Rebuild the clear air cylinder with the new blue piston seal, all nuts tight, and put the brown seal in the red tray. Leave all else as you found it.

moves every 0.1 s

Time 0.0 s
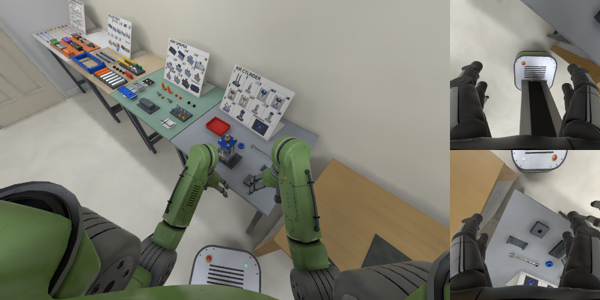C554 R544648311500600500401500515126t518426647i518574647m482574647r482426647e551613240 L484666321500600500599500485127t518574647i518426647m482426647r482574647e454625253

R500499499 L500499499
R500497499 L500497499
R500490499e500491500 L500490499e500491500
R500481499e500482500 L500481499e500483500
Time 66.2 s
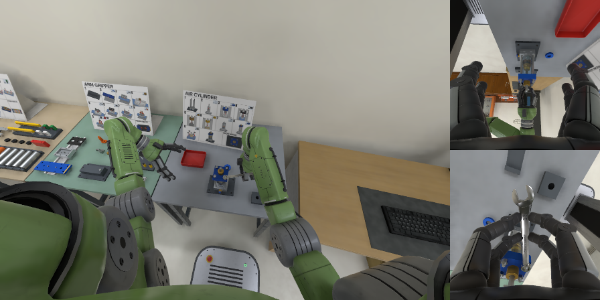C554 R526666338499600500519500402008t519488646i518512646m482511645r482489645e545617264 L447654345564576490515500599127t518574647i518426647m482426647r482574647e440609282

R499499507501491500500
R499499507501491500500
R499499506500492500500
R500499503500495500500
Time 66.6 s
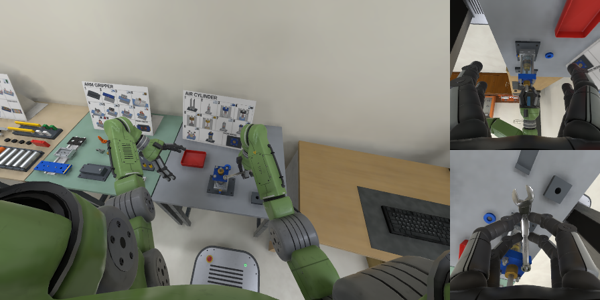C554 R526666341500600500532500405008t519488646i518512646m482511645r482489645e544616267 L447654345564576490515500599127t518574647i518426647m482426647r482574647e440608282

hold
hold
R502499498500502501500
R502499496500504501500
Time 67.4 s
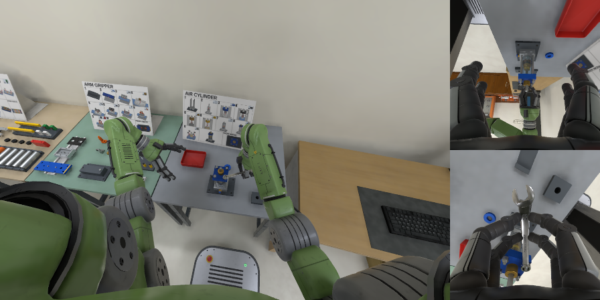C554 R526666341499600500530500405008t519488646i518512646m482511645r482489645e544616267 L447654345564576490515500599127t518574647i518426647m482426647r482574647e440608282

R501495499
R501494499
R501493499
R501493498
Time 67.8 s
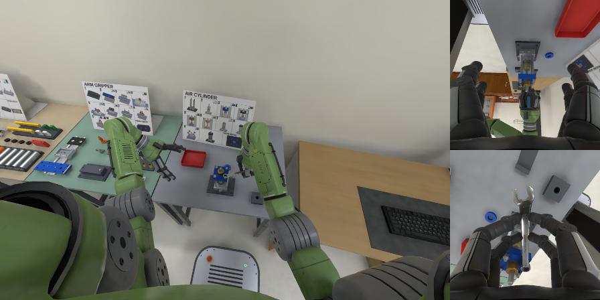C554 R526664341499600500530500405008t519489646i518512646m482511645r482489645e544615267 L447654345564576490515500599127t518574647i518426647m482426647r482574647e440608282

R501493498500501500500
R500493497500502500500
R498493494500506500500
R496493489500511500500
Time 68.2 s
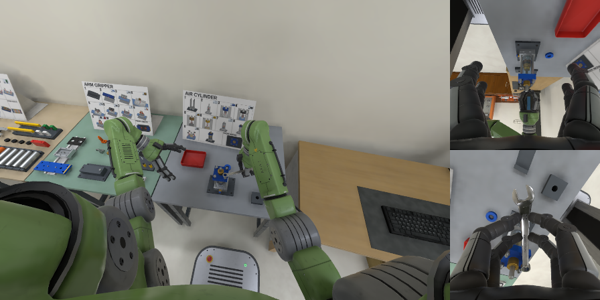C554 R525661340499600500526500403008t519489646i518512646m482511645r482489645e544614266 L447654345564576490515500599127t518574647i518426647m482426647r482574647e440608282

R495495486500515500500
R494498484500517500500
R494499483499517500500
R495499483499517500500
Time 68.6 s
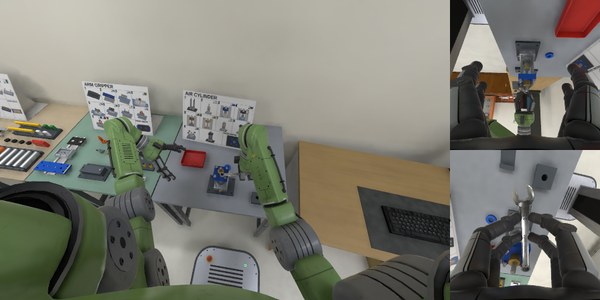C554 R523660335499600501506501400008t519489646i518512646m482511645r482489645e544616262 L447654345564576490515500599127t518574647i518426647m482426647r482574647e440608282

R494499483500518500500
R494500483500518500500
R494499483500518500500
R494498484499518500500
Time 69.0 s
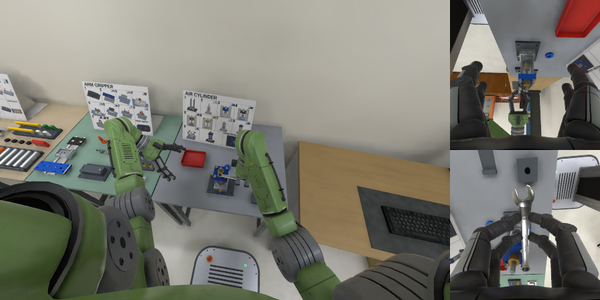C554 R520660328500600501478501403008t519489646i518512646m482511645r482489645e545618257 L447654345564576490515500599127t518574647i518426647m482426647r482574647e440608282

R494499484499518500500
R494499484500517500500
R494499483500517501500
R494499483500518501500e502499489
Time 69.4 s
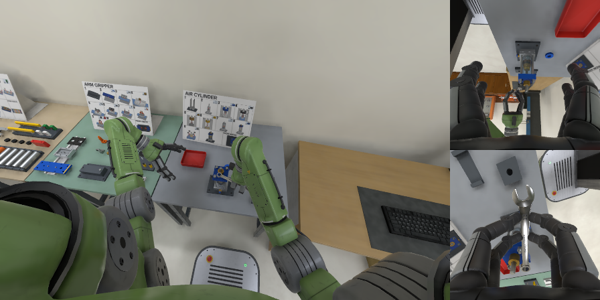C554 R517659321500600501454501411008t519489646i518512646m482511645r482489645e545620252 L447654345564576490515500599127t518574647i518426647m482426647r482574647e440608282

R493500485499518500500e502496491
R491500487499517500500e500498494
R488500490500517500500e499500497
R486500493500518500500e497500500
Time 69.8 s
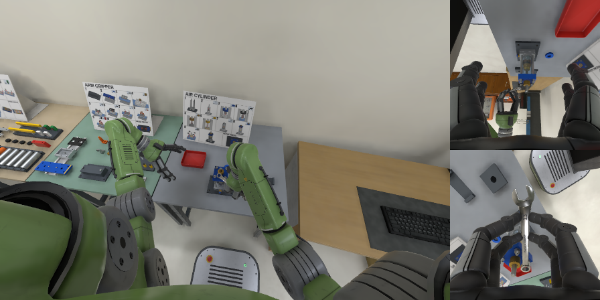C554 R513661316500600500433500426008t519489646i518512646m482511645r482489645e545620250 L447655346564576490515500599127t518574647i518426647m482426647r482574647e440609282

R485499495500518501500e496500503
R484499496500518501500
R484499495500517501500
R484499495500517500500e494499504
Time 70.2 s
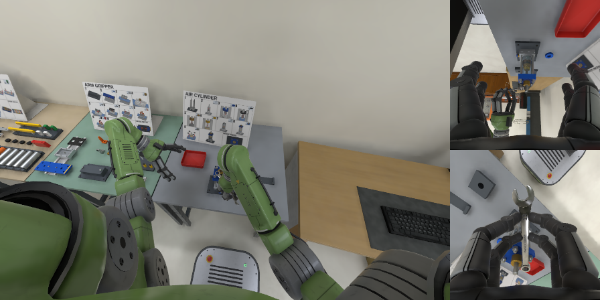C554 R507660315500600501418500443008t519489646i518512646m482511645r482489645e543621251 L447655346564576490515500599127t518574647i518426647m482426647r482574647e440609282

R484500495500518500500e494498504
R483500495500518501500
R483501495500518501500
R484499496500518501500e493499504 Le500501501
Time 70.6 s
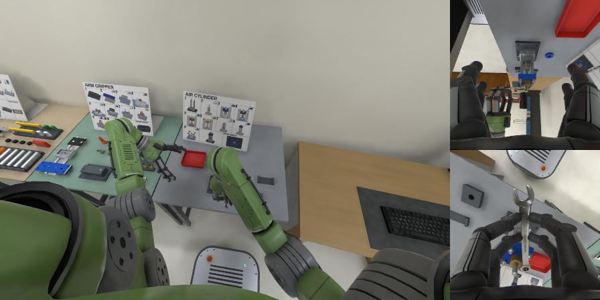C554 R500661314500600500406500466008t519489646i518512646m482511645r482489645e541622252 L447655346564576490515500599127t518574647i518426647m482426647r482574647e440609282

R484499496500517500500e493498504
R484499496500517500500e493500504
R484500495500518500500
R484499495500518501500
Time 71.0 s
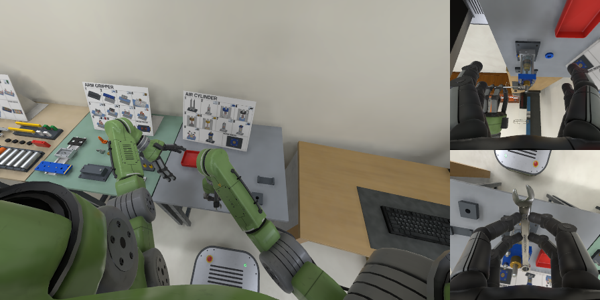C554 R493661312500600500400500491008t519489646i518512646m482511645r482489645e538621254 L447655345564576490515500599127t518574647i518426647m482426647r482574647e440610282

R486502496500516501500e494501503
R488504497500513501500e495500502
R493505497500508500500
R497504498500504500500
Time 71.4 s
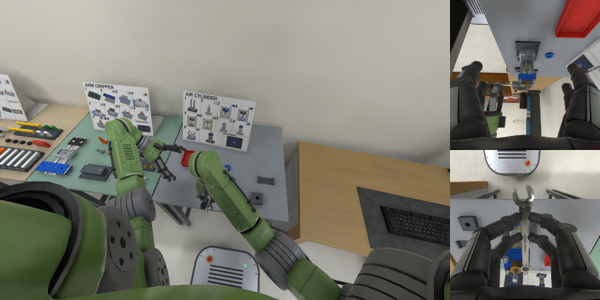C554 R487663311500600500401500513008t519489646i518512646m482511645r482489645e536622255 L447655345564576490515500599127t518574647i518426647m482426647r482574647e440610282

hold
R500501499501500501500
R501500499501500501500
hold
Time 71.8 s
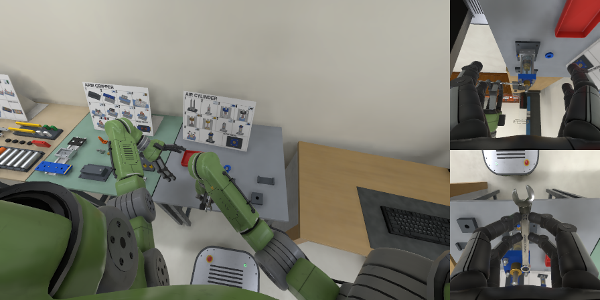C554 R486664311499600501401499514008t519489646i518512646m482511645r482489645e536623255 L447655345564576490515500599127t518574647i518426647m482426647r482574647e440610282

hold
R500500498
hold
R500502498
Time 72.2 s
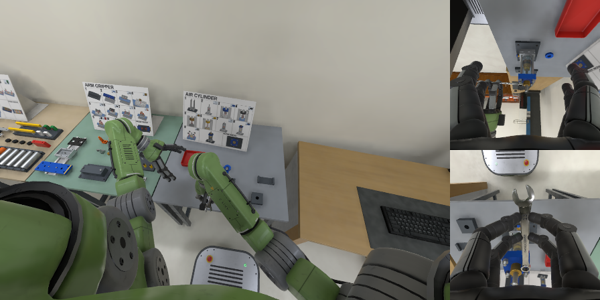C554 R486664311499600501401499515008t519489646i518512646m482511645r482489645e536623255 L447655345564576490515500599127t518574647i518426647m482426647r482574647e440610282

R501503499
R501503499
R501501499
hold
R500500499
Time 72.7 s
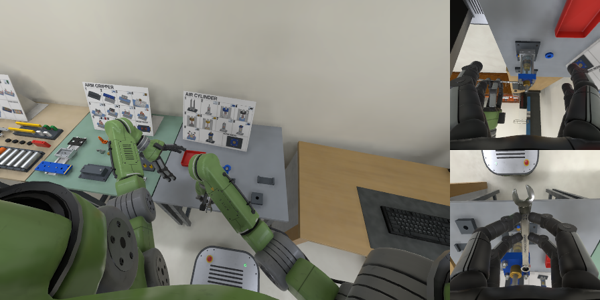C554 R486665311499600501401499514008t519489646i518512646m482511645r482489645e536624255 L447655345564576490515500599127t518574647i518426647m482426647r482574647e440610282

hold
hold
R501500499
R502501499
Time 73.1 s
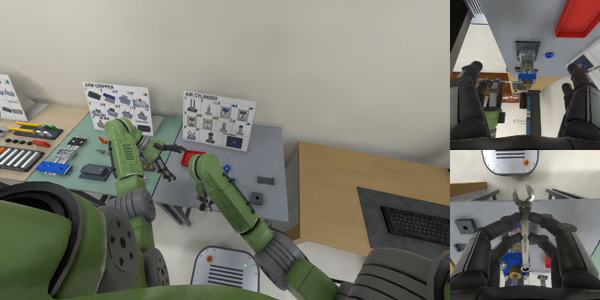C554 R486666311499600501401499514008t519489646i518512646m482511645r482489645e536624255 L447655345564576490515500599127t518574647i518426647m482426647r482574647e440610282

R501502499
R501503499
R501502499
R501501499
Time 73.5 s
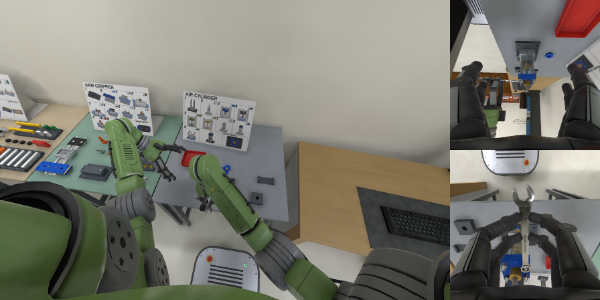C554 R486667311499600501401499514008t519489646i518512646m482511645r482489645e536625255 L447655346564576490515500599127t518574647i518426647m482426647r482574647e440610282

R501501499
hold
hold
hold
R504499498500497500500
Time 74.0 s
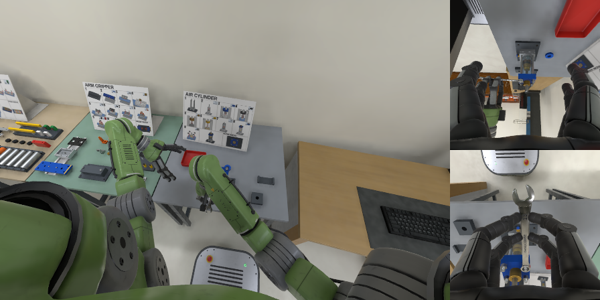C554 R486667311499600501401499514008t519489646i518512646m482511645r482489645e536625255 L447655346564576490515500599127t518574647i518426647m482426647r482574647e440610282

R507499498500493500500
R509499498500491500500
R509500498500491500500
R509500498500491500500
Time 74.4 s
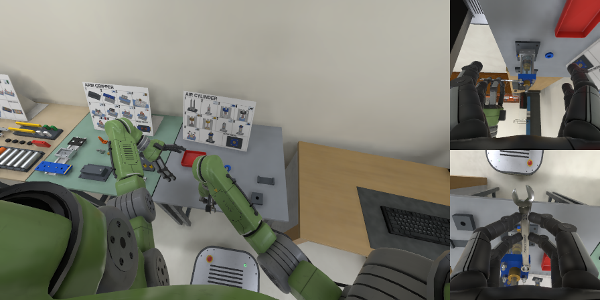C554 R489667311499600500400499503008t519488646i518512646m482511645r482489645e538625253 L447655345564576490515500599127t518574647i518426647m482426647r482574647e440610282

R509499499500491500500
R509499499500491499500
R509500499500491499500
R509500499500491500500
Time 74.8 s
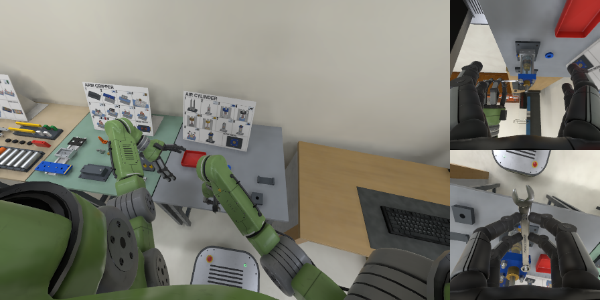C554 R492667311500600500401500490008t519489646i518512646m482511645r482489645e539624252 L447655345564576490515500599127t518574647i518426647m482426647r482574647e440610282

R509500500500491500500
R509499500501491500500
R509499500501491500500
R509499500500491500500
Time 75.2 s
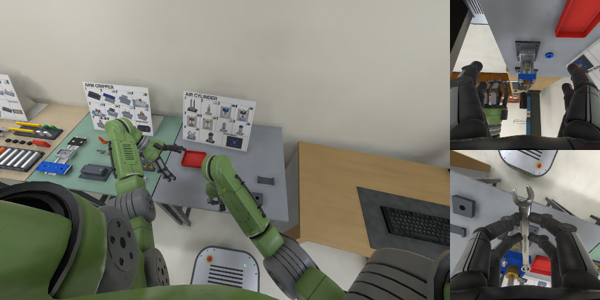C554 R496667311499600501403500477008t519489646i518512646m482511645r482489645e541624251 L447655345564576490515500599127t518574647i518426647m482426647r482574647e440610282

R509499501500491500500
R508500501500491500500
R508500501500491500500
R508499501500491500500
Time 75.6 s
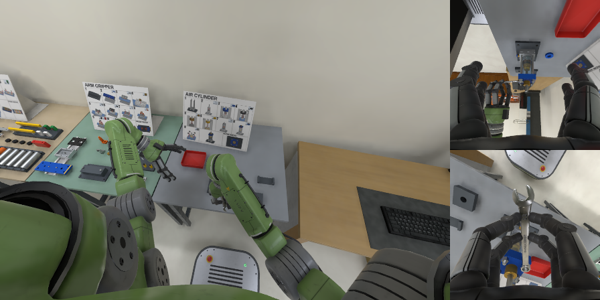C554 R499667312499600500407499464008t519489646i518512646m482511645r482489645e542623250 L447655345564576490515500599127t518574647i518426647m482426647r482574647e440610282

R508499501500491500500
R508499502500491499500
R508499502500491499500
R508499502500491500500
